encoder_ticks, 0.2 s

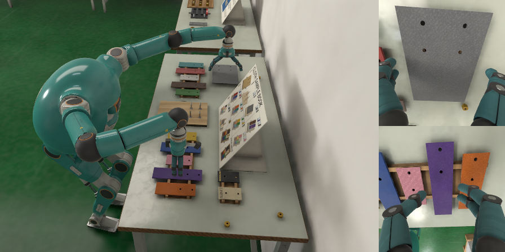R joints 122 85 -77 94 104 -96 120, 541 -323 914, 0 0 -100, 13 -99 0, 62, tips 0 -40 145, 12 39 147, -12 39 147. L joints 117 70 -77 35 -85 97 -1, 638 504 884, 0 0 -100, 99 13 0, 126, tips 0 91 134, 12 -90 137, -12 -90 136. Torso joints 329. Base. Camera 733 -1143 1813, -14 76 -64, 98 19 1
3442,3011,1167,3116,3235,956,3416,62,0,-40,145,12,39,147,-12,39,147,3383,2846,1171,2445,1078,3153,2039,126,0,91,134,12,-90,137,-12,-90,136,329,0,0,2048

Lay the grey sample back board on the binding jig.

3442,3011,1167,3116,3235,956,3415,61,0,-39,145,12,39,146,-12,39,147,3373,2852,1173,2462,1082,3146,2047,126,0,91,135,12,-87,138,-12,-89,137,329,0,0,2048
